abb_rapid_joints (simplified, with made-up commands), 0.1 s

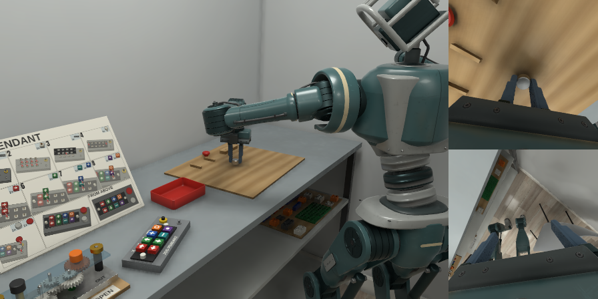R joints 74 52 -55 125 95 -114 71, 358 -212 205, 0 0 -100, 0 -100 0, 110. L joints 51 71 -59 99 -103 86 2, 428 403 34, 1 0 -100, -41 -91 0, 26. Torso joints 379. Base. Camera -919 695 549, 93 -17 -33, -18 -98 0
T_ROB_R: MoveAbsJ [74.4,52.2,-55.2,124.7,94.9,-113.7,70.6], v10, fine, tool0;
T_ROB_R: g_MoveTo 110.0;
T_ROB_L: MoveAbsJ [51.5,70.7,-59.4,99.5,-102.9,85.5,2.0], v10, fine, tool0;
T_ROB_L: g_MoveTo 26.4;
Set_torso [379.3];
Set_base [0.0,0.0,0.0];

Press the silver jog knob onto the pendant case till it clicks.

T_ROB_L: MoveAbsJ [53.3,74.0,-57.5,102.7,-100.0,88.8,2.5], v200, fine, tool0;
T_ROB_L: g_MoveTo 0.3;
